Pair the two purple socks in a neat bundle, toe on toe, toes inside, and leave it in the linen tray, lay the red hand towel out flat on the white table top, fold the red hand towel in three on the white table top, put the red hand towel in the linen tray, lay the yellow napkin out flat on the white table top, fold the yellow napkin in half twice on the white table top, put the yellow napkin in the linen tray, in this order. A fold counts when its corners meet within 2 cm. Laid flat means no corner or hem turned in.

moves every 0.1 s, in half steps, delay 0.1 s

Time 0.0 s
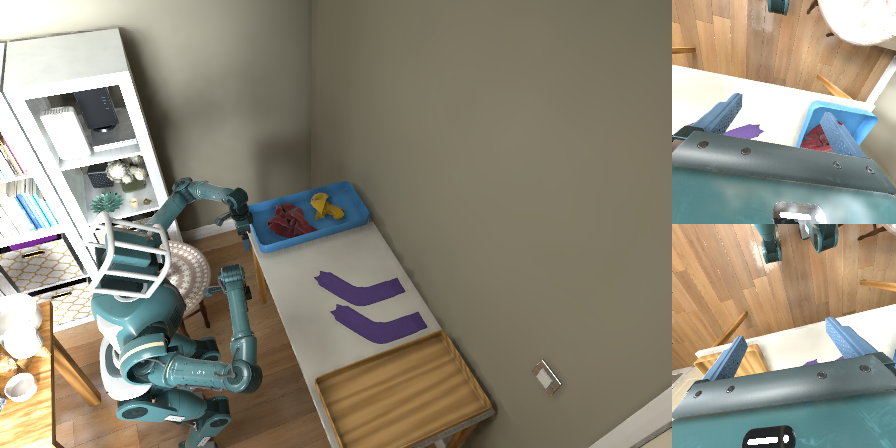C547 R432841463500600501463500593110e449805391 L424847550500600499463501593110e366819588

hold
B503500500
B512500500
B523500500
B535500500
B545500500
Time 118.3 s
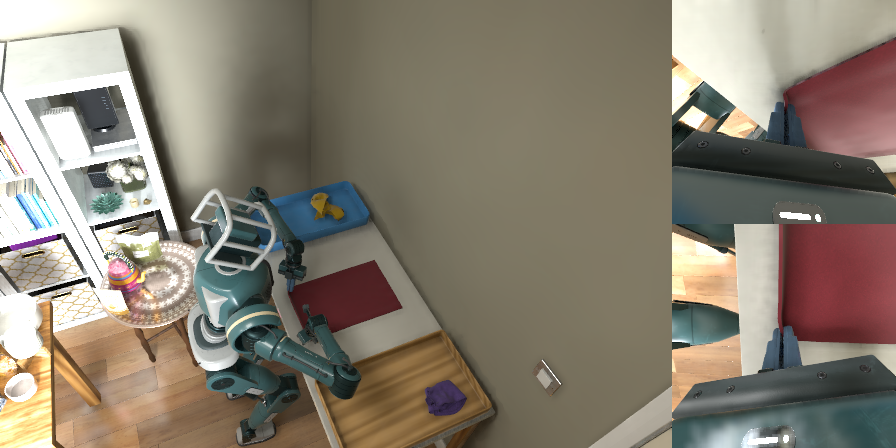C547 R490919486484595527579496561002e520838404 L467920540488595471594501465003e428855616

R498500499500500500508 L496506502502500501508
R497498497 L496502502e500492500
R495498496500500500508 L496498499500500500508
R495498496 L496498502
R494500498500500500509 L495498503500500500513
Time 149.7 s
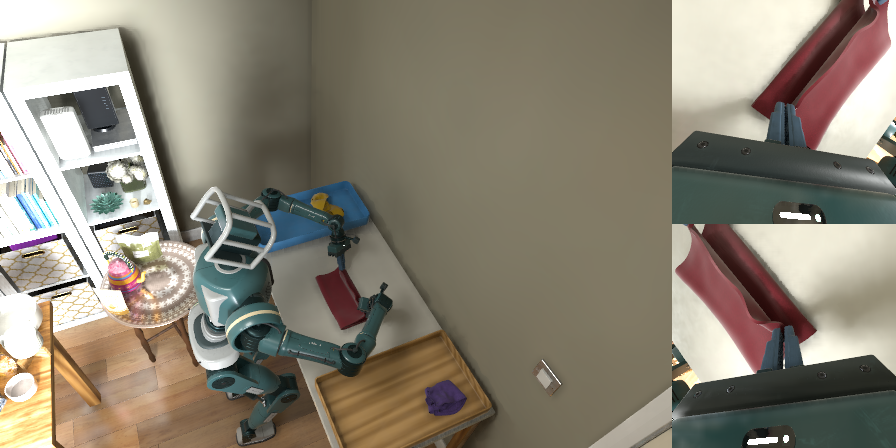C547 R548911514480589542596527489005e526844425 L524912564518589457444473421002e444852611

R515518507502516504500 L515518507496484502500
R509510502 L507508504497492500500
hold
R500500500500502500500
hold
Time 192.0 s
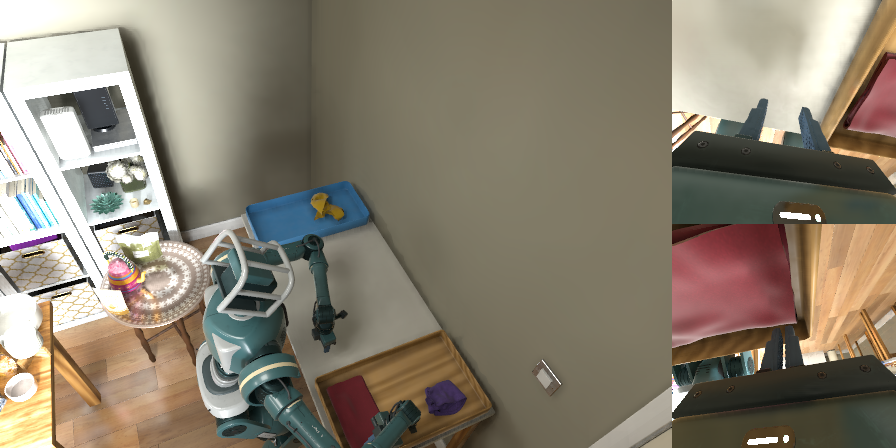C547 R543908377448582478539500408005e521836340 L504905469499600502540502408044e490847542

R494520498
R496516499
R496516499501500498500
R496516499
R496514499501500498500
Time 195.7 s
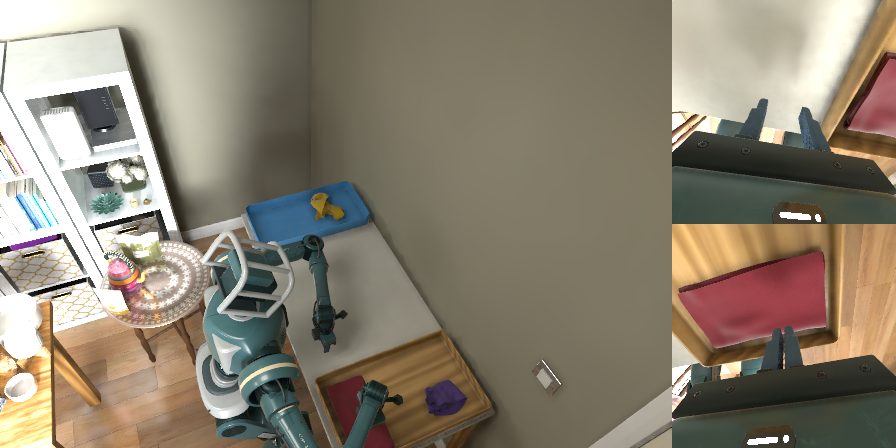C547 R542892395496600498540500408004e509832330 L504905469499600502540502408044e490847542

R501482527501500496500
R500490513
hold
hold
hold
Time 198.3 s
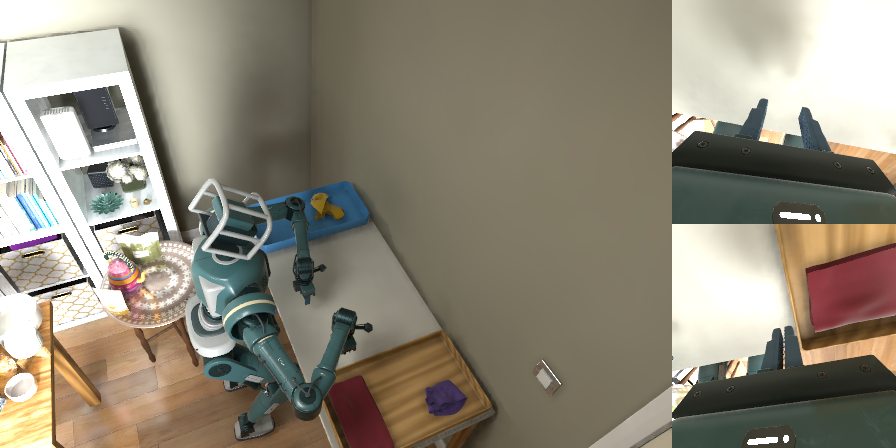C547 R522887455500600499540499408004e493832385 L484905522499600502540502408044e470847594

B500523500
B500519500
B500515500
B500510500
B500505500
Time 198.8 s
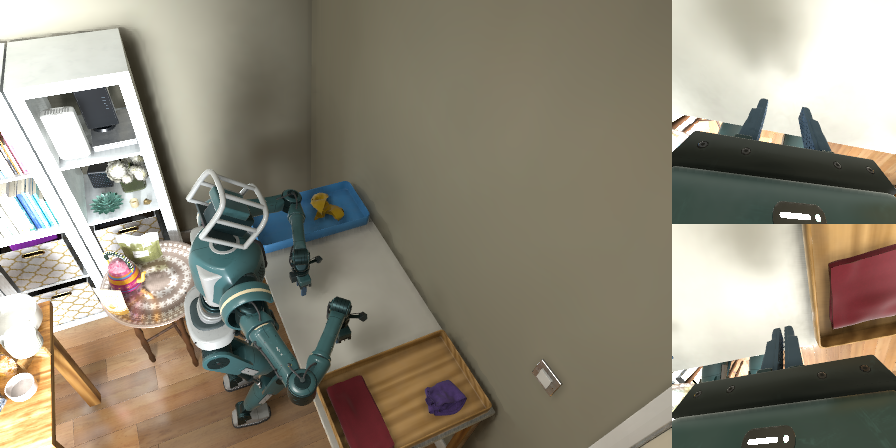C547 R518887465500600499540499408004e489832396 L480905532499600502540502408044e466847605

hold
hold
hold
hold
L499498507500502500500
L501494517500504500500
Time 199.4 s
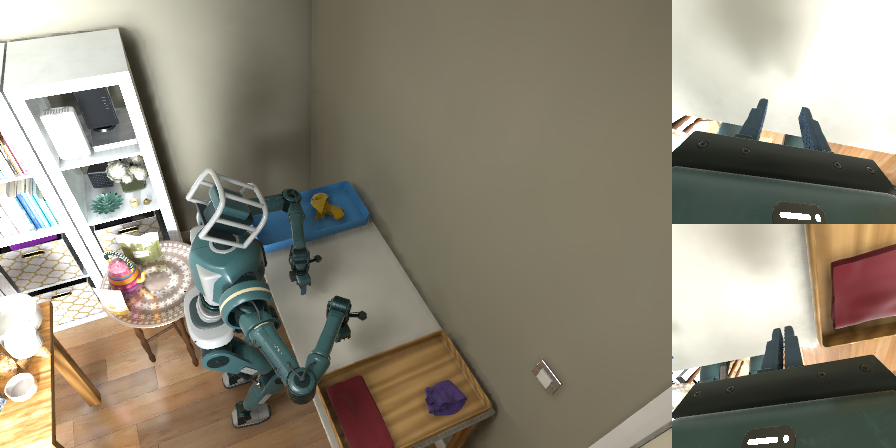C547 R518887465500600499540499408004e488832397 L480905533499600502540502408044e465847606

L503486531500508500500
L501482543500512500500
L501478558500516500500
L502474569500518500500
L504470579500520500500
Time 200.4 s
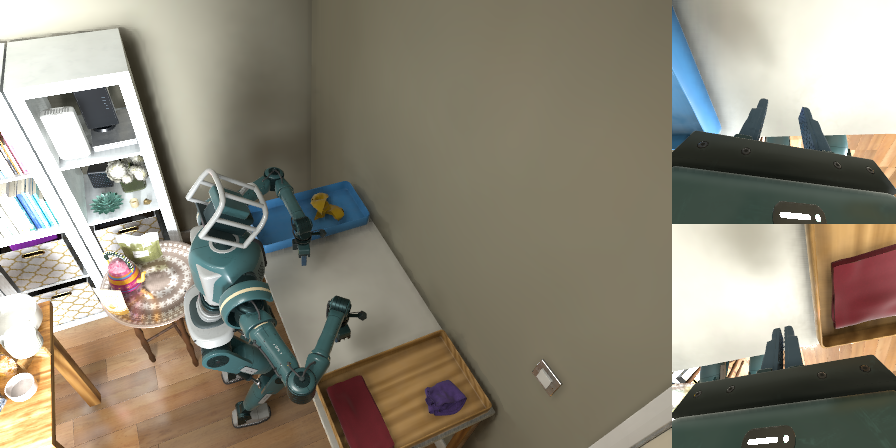C547 R518887465500600499539499408004e488832397 L481893565500600502512502401044e444837630

L504476603502528501500
L505480599502528501500
L505484596502526501500
L505490593500524500500
L506496592500524500500
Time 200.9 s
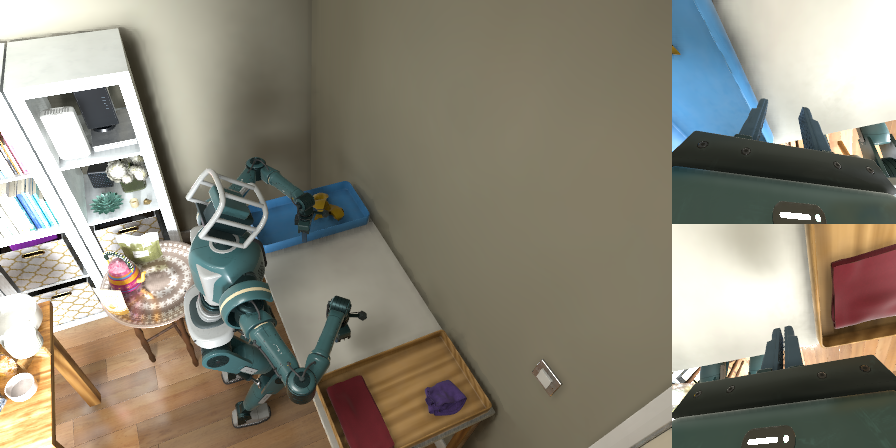C547 R518887465500600499539499408004e488832397 L482887592500600502487502401044e425833640

L506502592503524500500e456490512
L507506597503524500500
L509510601504526498500
L510514600506526500500
L509518594507524498500
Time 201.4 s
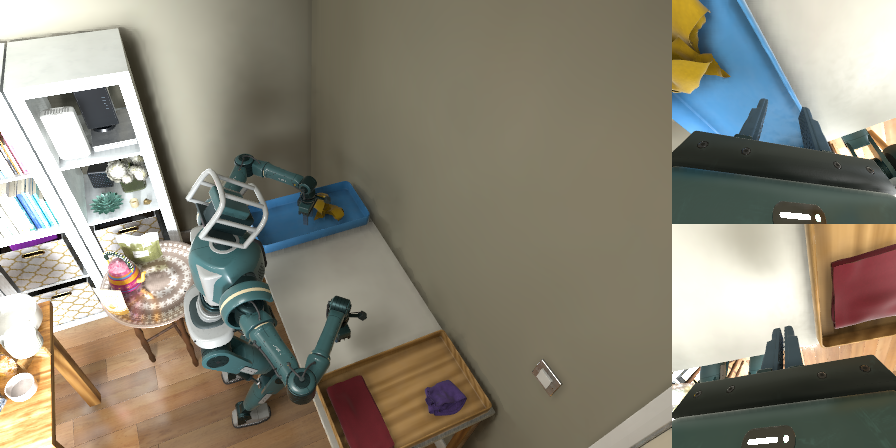C547 R518887465500600499539499408004e488832397 L484888618501600503465503406044e414832643

L508520580504520498500
L507522569504516498500
L507526553504514498500
L508534543504510498500
L506540536501508498500
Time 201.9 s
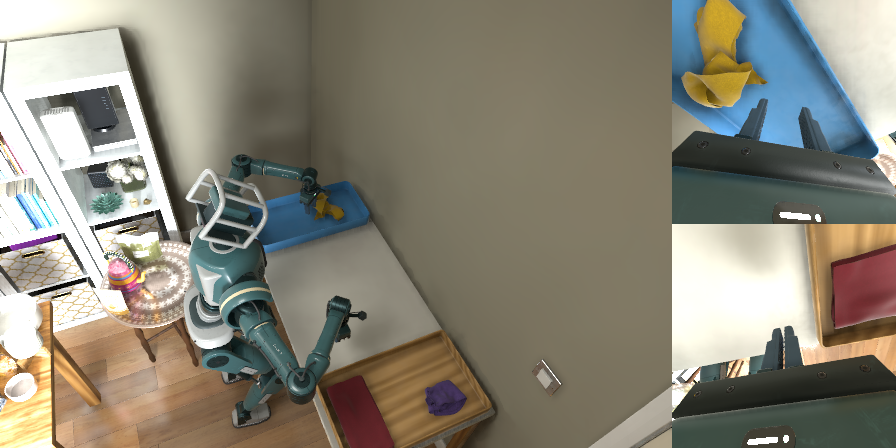C547 R518887465500600499540499408004e488832397 L486893638503600507450507414044e411834643

L505544531501508498500
L505538522
L503526515501504498500
L502512507
L500504503
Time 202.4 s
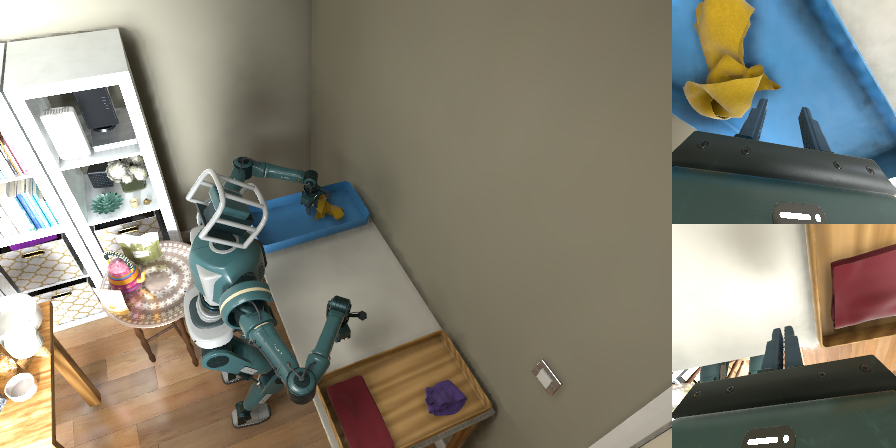C547 R518887465500600499540499408004e488832397 L488903646505600507445509417044e411837643

hold
L500500500
L500502500500498500503
L502506501500496500500
L503514503500492500492
L505524504499486502500
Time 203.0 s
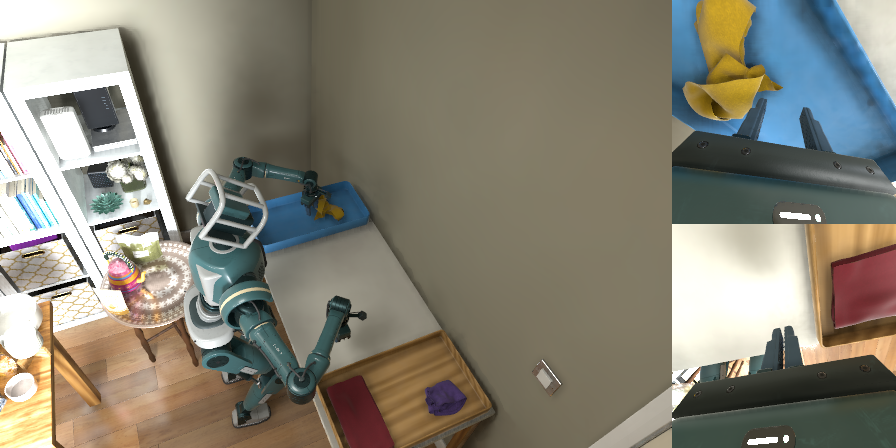C547 R518887465500600499540499408004e488832397 L488904646505600508445509417047e412837643

L506532505499480502492
L507536504499480502500
L507540504499480502500
L506536505498484499500e514506496
L503532505498488499500
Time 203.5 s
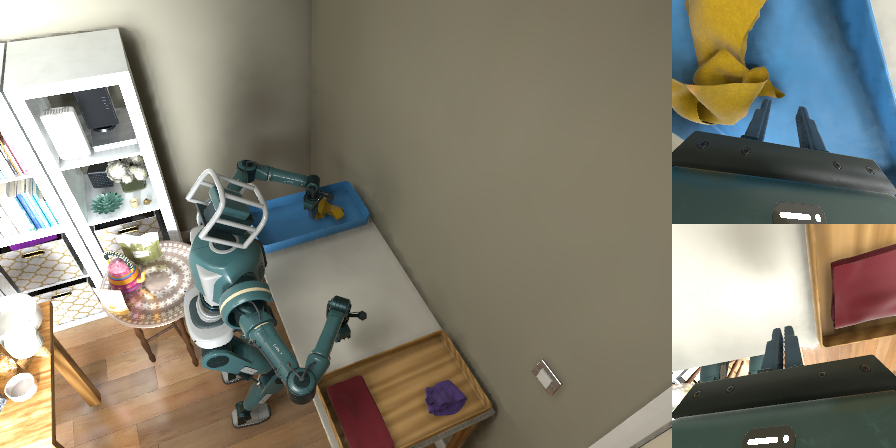C547 R518887465500600499540499408004e488832397 L489912647502600507460507409036e416840642

L502524504
L503522503500498500503
L503518503
L500516503500500500496
L500512503
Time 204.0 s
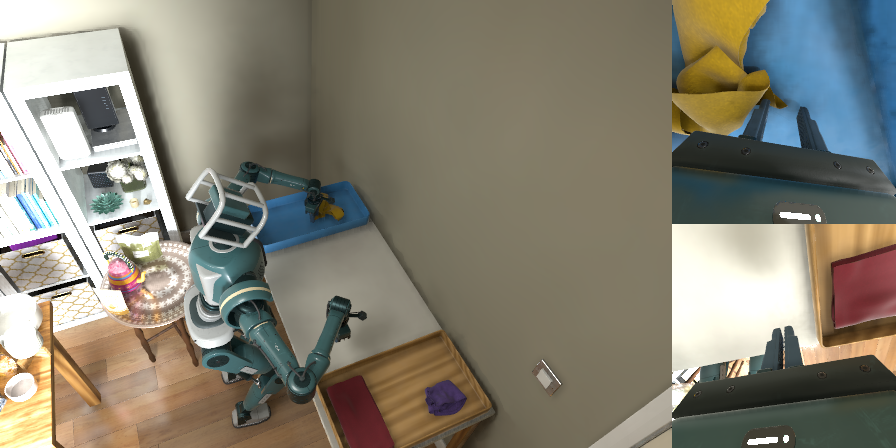C547 R518887465500600499539499408004e488831397 L490919648502600507465507407039e418842641

L500508503
hold
hold
hold
L501498496
L502496494
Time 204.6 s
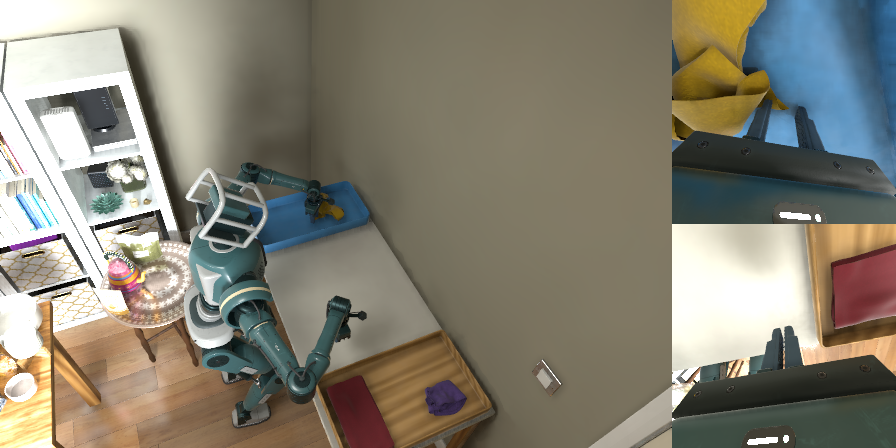C547 R518887465500600499540499408004e488831397 L490921649502600506465507407034e418843641

L502498494
L501502496
L501506498
L501506498
L500504500
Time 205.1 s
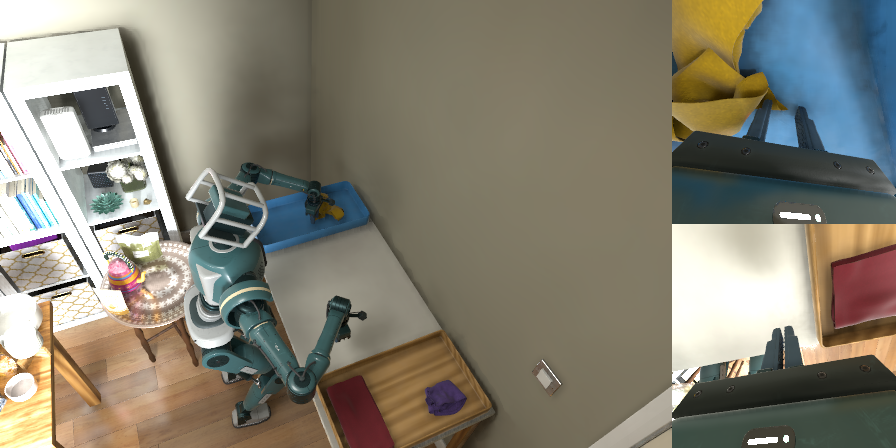C547 R518887465500600499540499408004e488831397 L490921647502600507465507407034e418843641

L500502500500500500497
L500500503
L500500503503500500493
L502500504
L502500504501500498496
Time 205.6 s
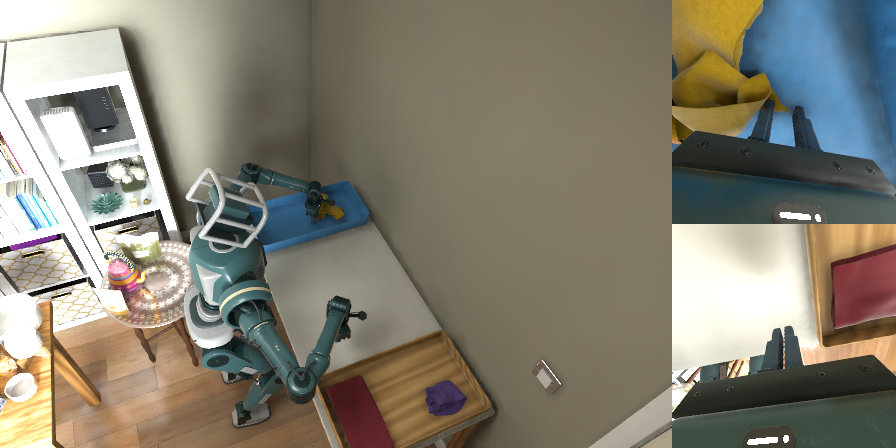C547 R518887465500600499540499408004e488831397 L491922648502600507465508407026e419843641

L502500504501500498500
L502500504503500500497
L502500504
L502500504501500498496
L502500504501500498500
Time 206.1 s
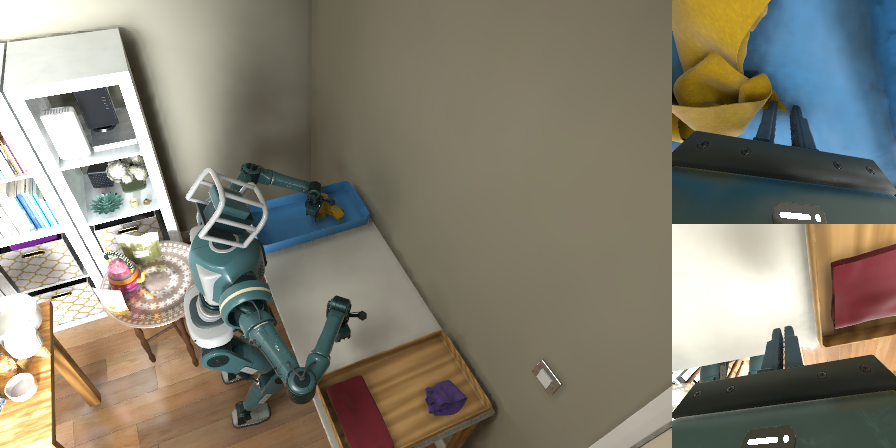C547 R518887465500600499540499408004e488831397 L491922649503600509465509407019e419843641

L500500506503500500496
L502500504504500498500
L502500504504500498497
L502500504504500498500
L502500504507500498497
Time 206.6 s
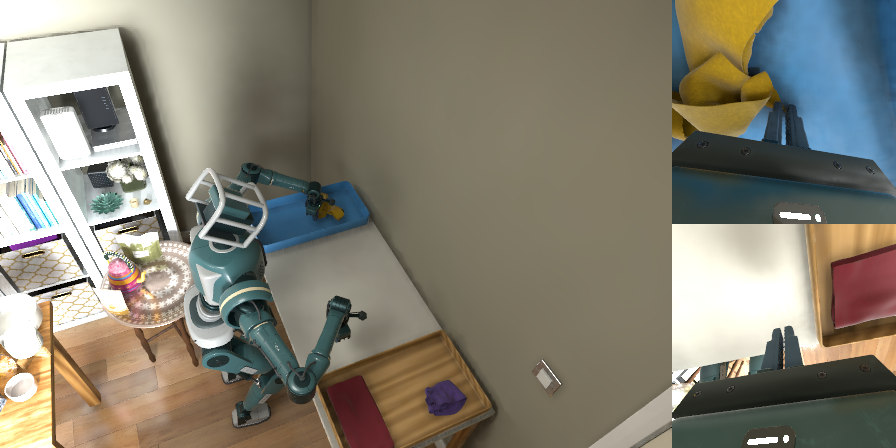C547 R518887465500600499540499408004e488831397 L491922650504599512465512407006e418843641

L502500504
L502500504503500500506
hold
hold
hold
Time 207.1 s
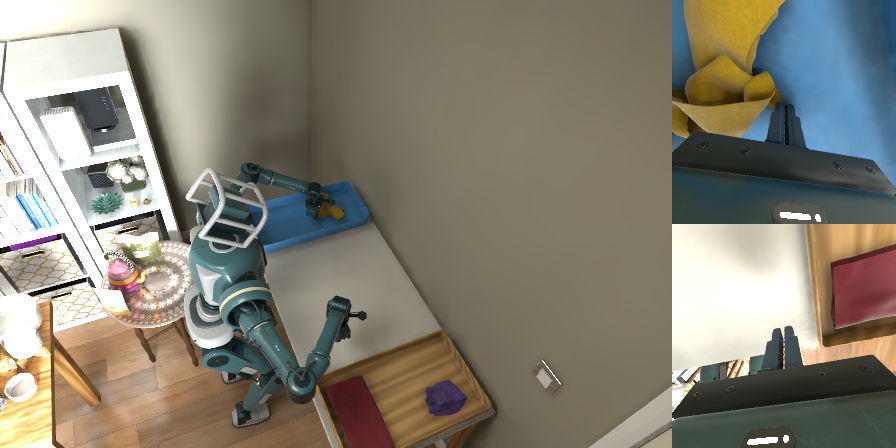C547 R518887465500600499540499408004e488831397 L492922651505599515465516408002e419843641

L500500500
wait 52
L500492503
L500484503
L503478503501500498495
L503476503
L502474504500500500500
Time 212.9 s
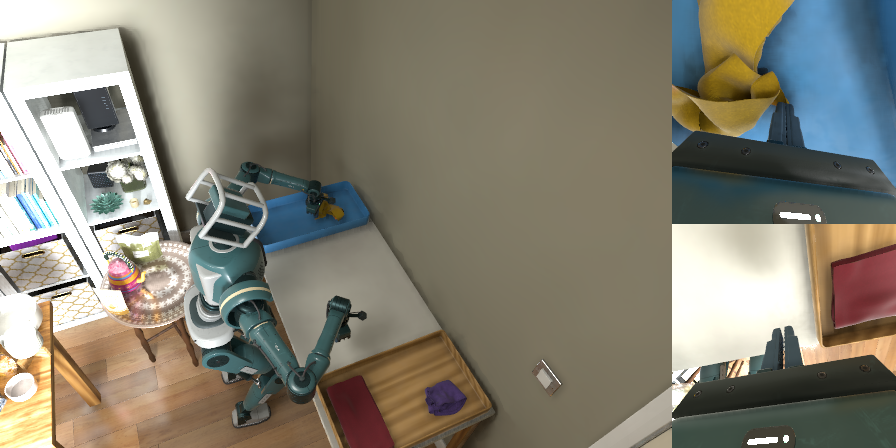C547 R518887465500600499540499408004e488831397 L492918651506599516465517408000e418842641

L502474504
L505476504
L503480503
L502490501
hold
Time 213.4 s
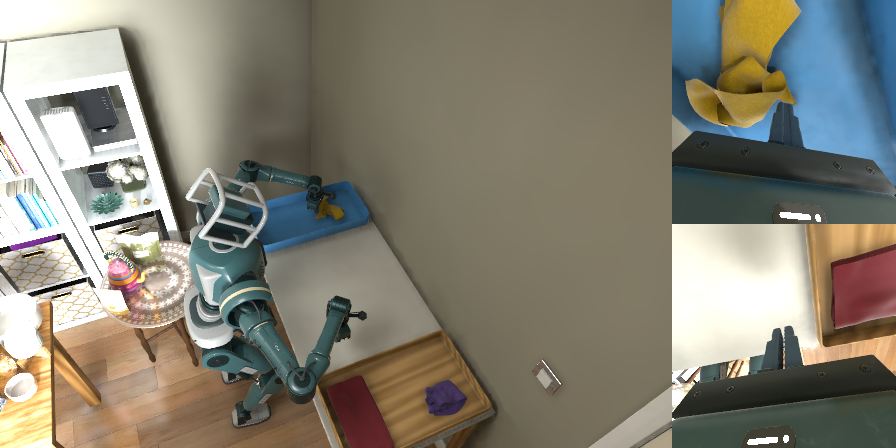C547 R518887465500600499540499408004e488831397 L493912652505599515465516408000e417840642

hold
hold
L497500497499506502514
L495502493497514500523
L491504489494522500500
L488506487493528502531
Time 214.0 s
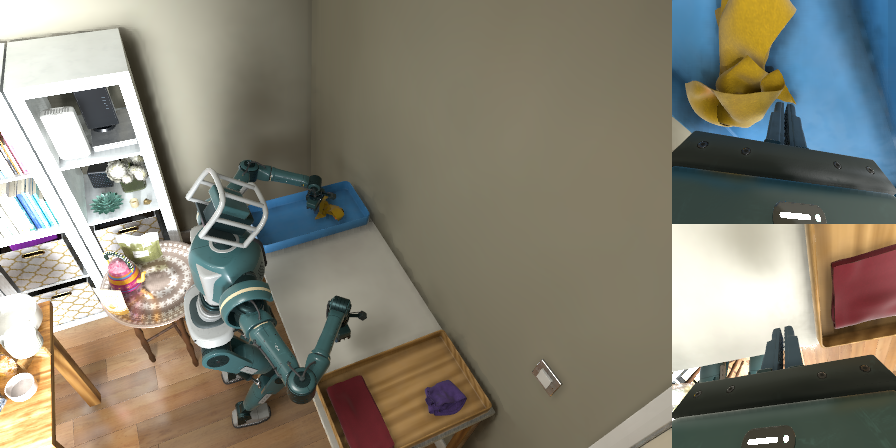C547 R518887465500600499540499408004e488831397 L493912652506599514460515409007e417840642

L486508486495532503500
L486510486495532503521
L489510488495526503500
L494510495496518502500
L500512500499510502500
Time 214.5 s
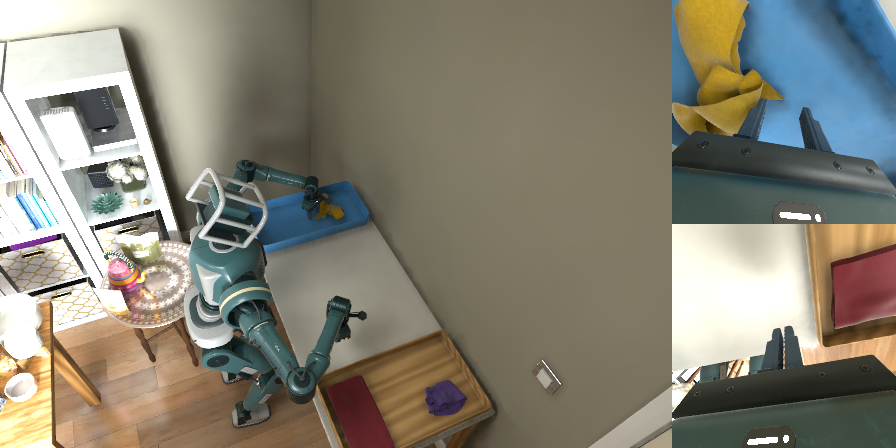C547 R518887465500600499540499408004e488831397 L489914648506600507438510422046e414840642

L503514503
L506516505
L506516508
L506516508
L506514505
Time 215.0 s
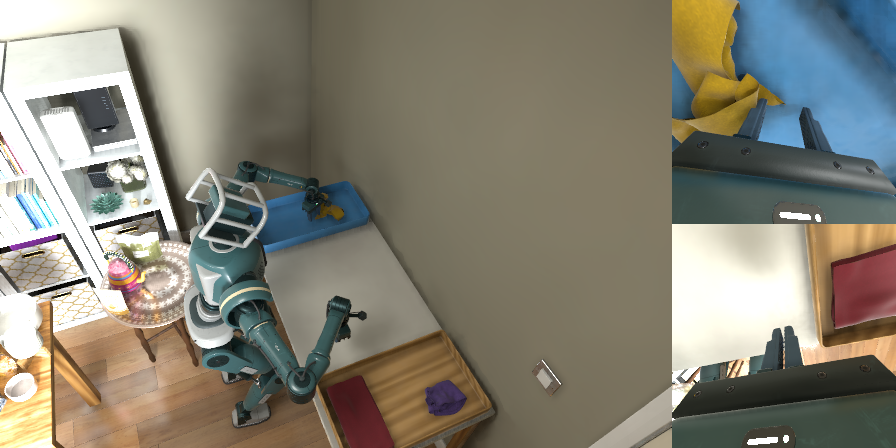C547 R518887465500600499539499408004e488831397 L490918649506600506434509425046e416841642

L505514504
L503512503
L502510501
L502508501500500500495
L502504504
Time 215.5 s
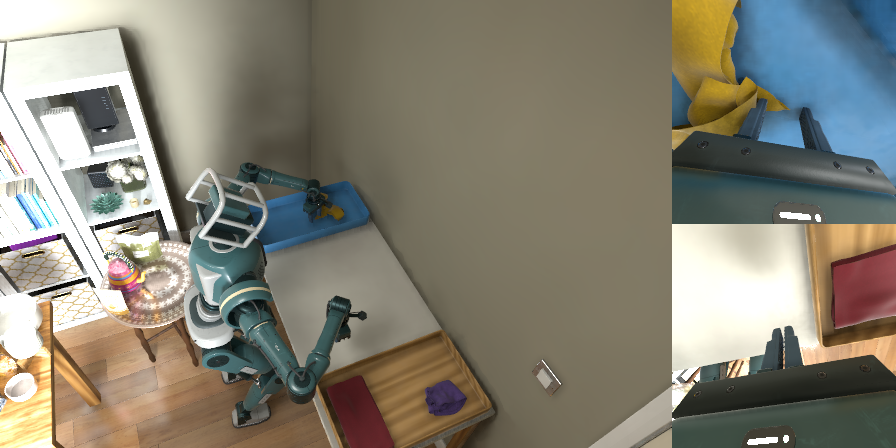C547 R518887465500600499540499408004e488831397 L491921650506600506434509425046e417843641

L503502505501500498492
L503502505
L505502504501500498495
L505502507503500497500
L503502505503500497495
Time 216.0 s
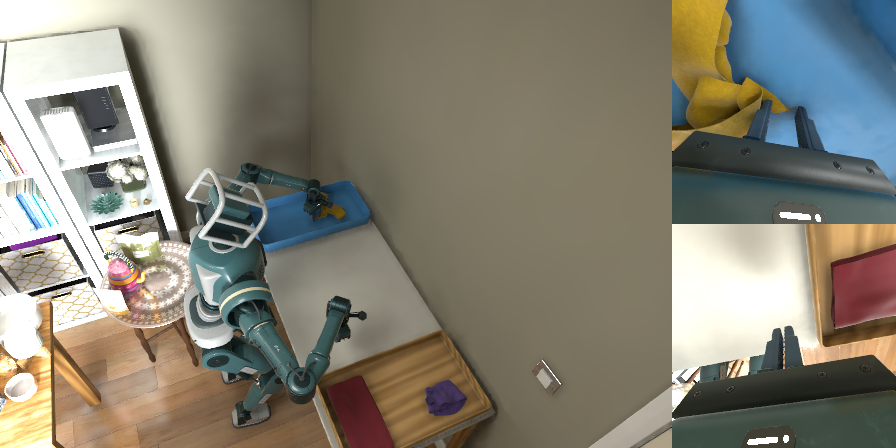C547 R518887465500600499540499408004e488831397 L492922651506600507434509425033e418843641

L503502505
L505502504504500498496
L505502507
L505502504503500497495
L505502507504500495500
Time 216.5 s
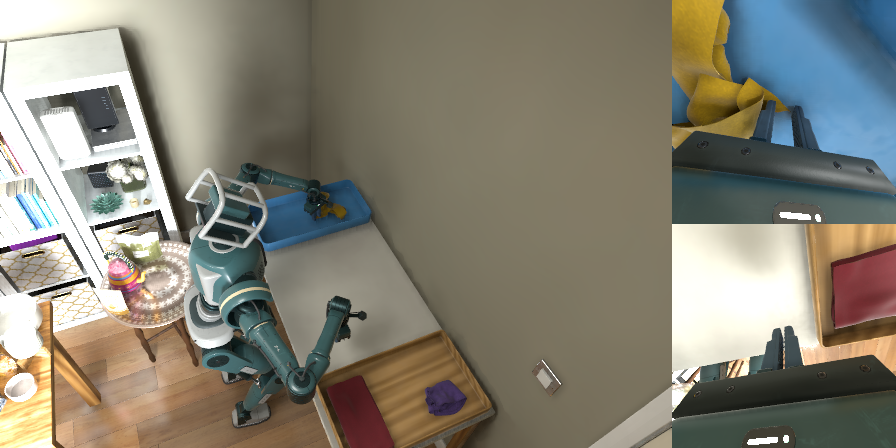C547 R518887465500600499540499408004e488831397 L493922652508599509434512425024e418843641

L505502504504500495495
L503502505
L505502504501500498496
L506502505
L505500504500500500497
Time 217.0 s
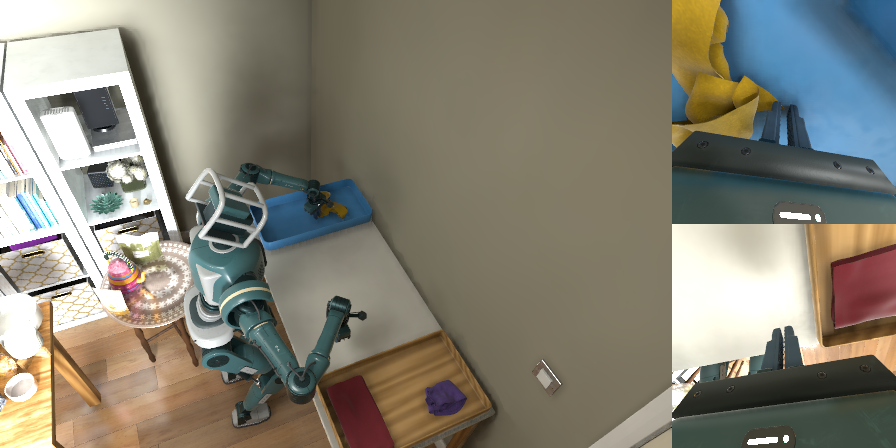C547 R518887465500600499540499408004e488831397 L494922653510599511435515426011e418843641

L505500504
L505500504500500500497
hold
L502500501500500500507
hold
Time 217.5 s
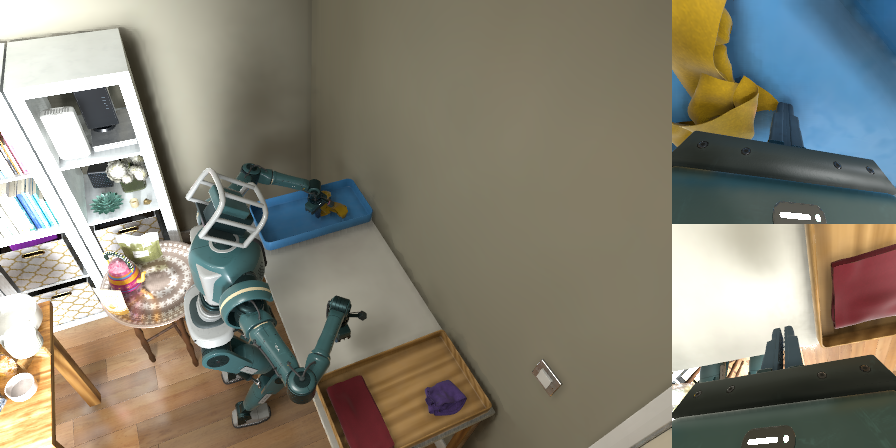C547 R518887465500600499540499408004e488831397 L495922654510599511435515426000e419843641

hold
L500500500500500500495
hold
hold
hold
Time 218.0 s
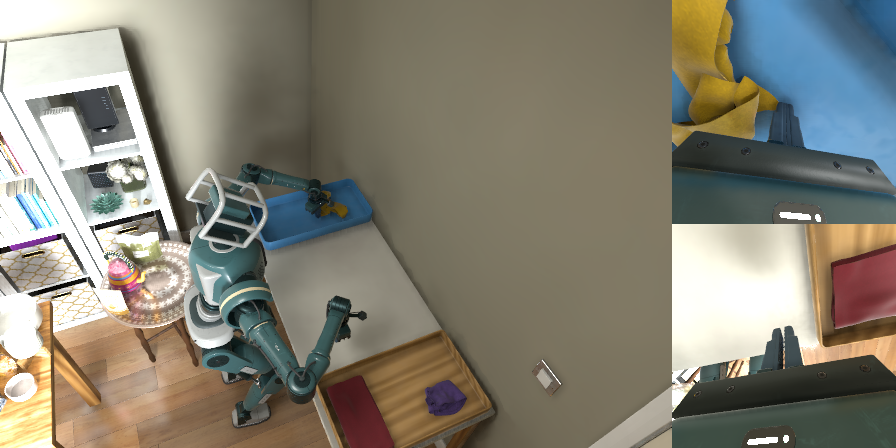C547 R518887465500600499540499408004e488831397 L495922654510599511435515426000e419843641

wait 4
L500492500
L500484500
L500476500
L498474499
L500472500
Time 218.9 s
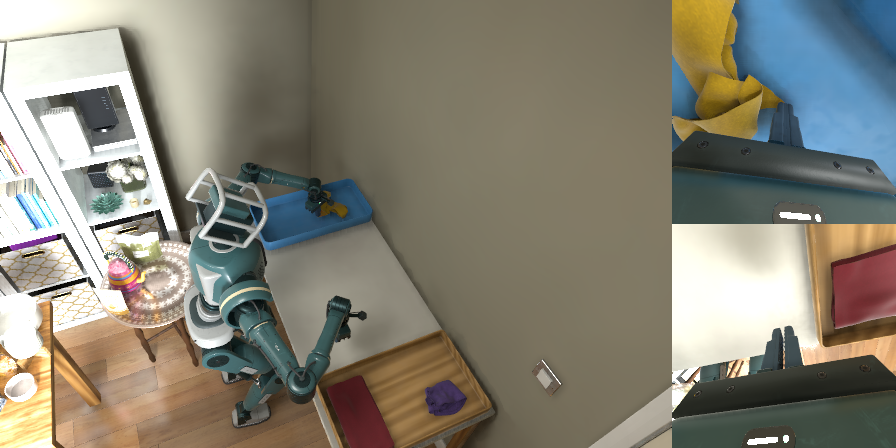C547 R518887465500600499540499408004e488831397 L495919654510599511435515426000e418842641

L500472500
L500474500
L500480500
L502488501
hold
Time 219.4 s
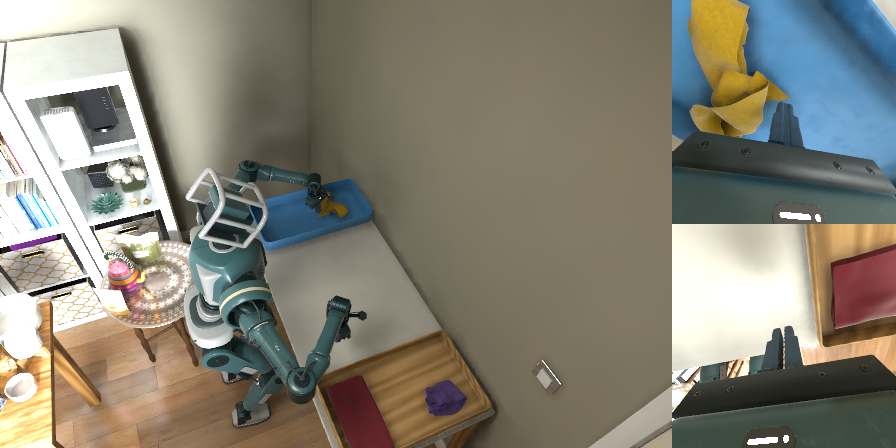C547 R518887465500600499540499408004e488831397 L495912654510599511435515426000e417840642

L500500500
hold
L500502500500500500514
L500502500500500500508
L498504499499502502518
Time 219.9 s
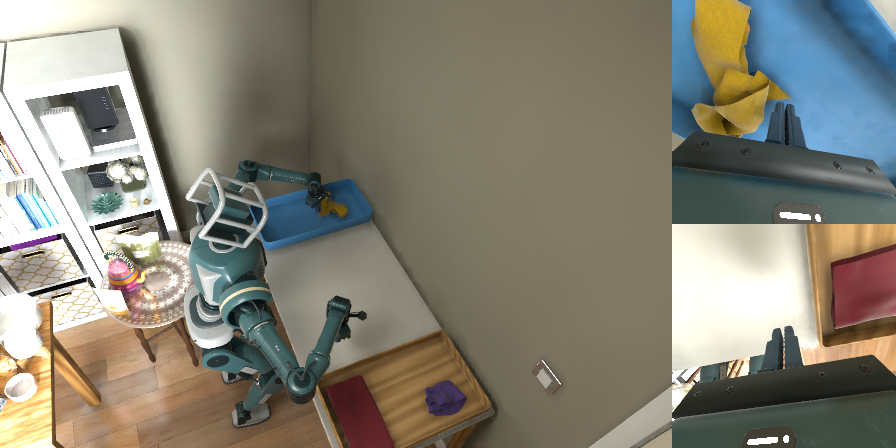C547 R518887465500600499540499408004e488831397 L495912654510599511435515426007e417840642

L497506497495506503500
L498510496493508505524
L498512496494508508500
L498512496494508508513
L497512497496506505500e510498498
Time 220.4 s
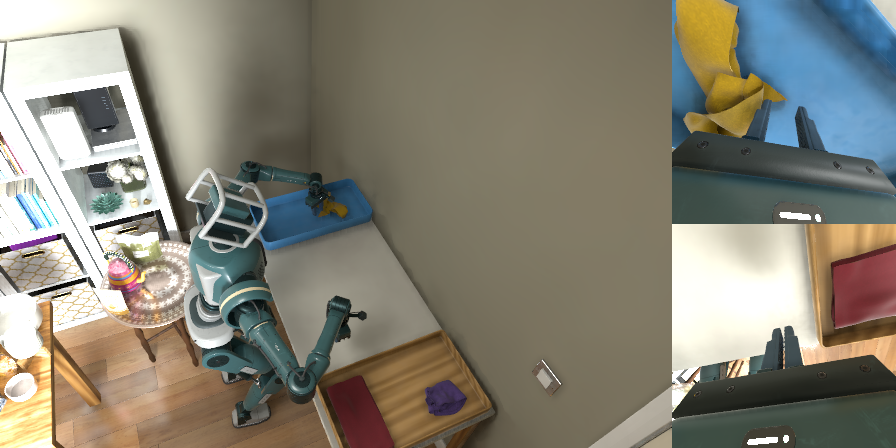C547 R518887465500600499540499408004e488831397 L494914654506600506430509429039e419841641

L498514499497504503500
L503514503
L506516505
L506516508
L508516506
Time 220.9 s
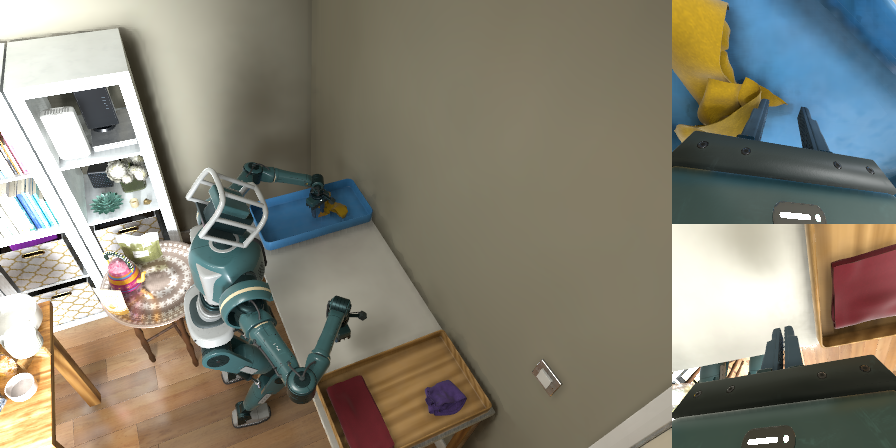C547 R518887465500600499539499408004e488831397 L495918654504600504428506431041e421841640

L506514505
L505514504
L503512503
L502512501
L502508501
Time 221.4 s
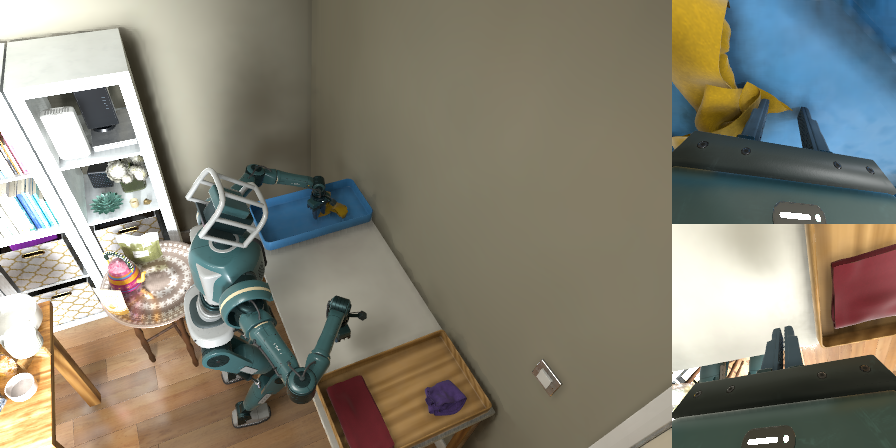C547 R518887465500600499540499408004e488831397 L496921655504600504428506430041e424843639

L500506500500500500496
hold
L498504499501500498496
L497504497
L495504496500500500496
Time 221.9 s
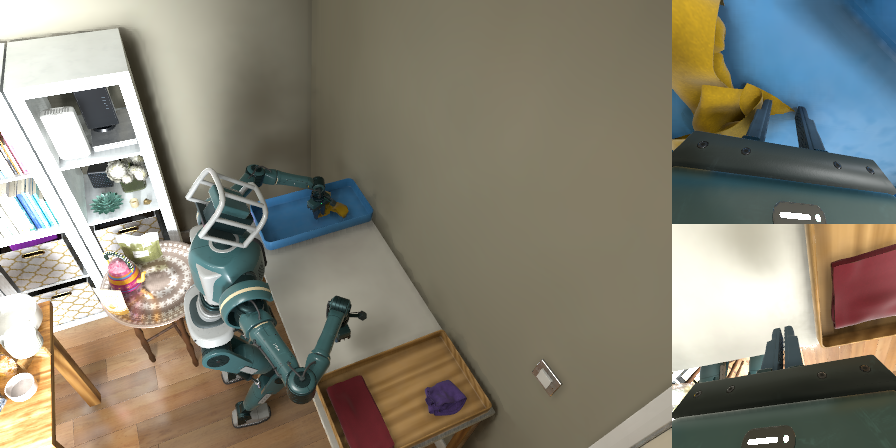C547 R518887465500600499540499408004e488831397 L496922655505600505428507431034e424844639

L494504495500500500500
L495504496501500498497
L494504495
L494504498500500500496
L494504498500500500500
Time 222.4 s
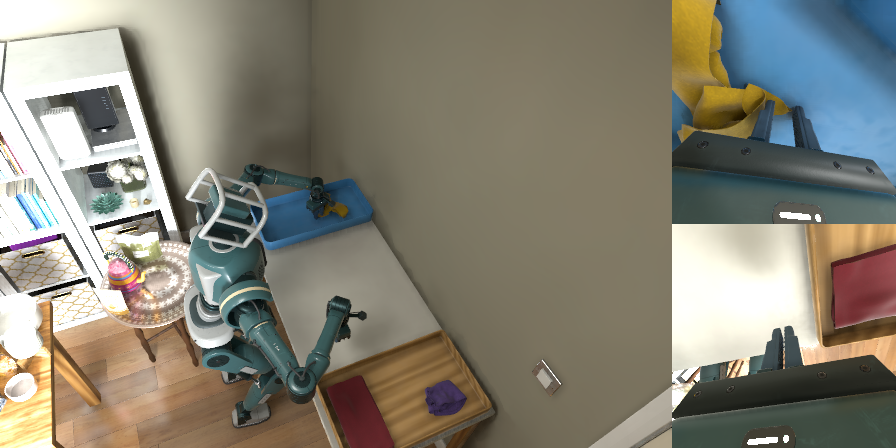C547 R518887465500600499540499408004e488831397 L495922654506600505428508431023e422843640

L496504499
hold
L496504499500500500500
hold
hold
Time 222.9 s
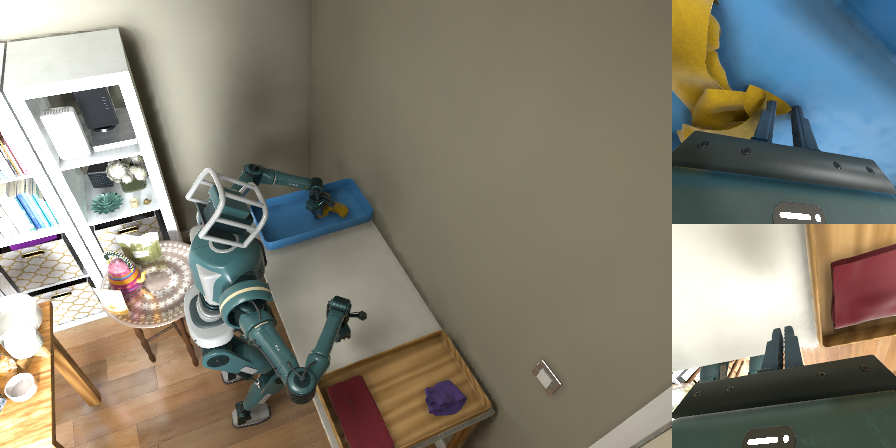C547 R518887465500600499539499408004e488831397 L495922654507600506428509431022e421843640

L495506496500500500497
L494506495503500500493
L494504495
L496504499501500498496
L494506498501500498500
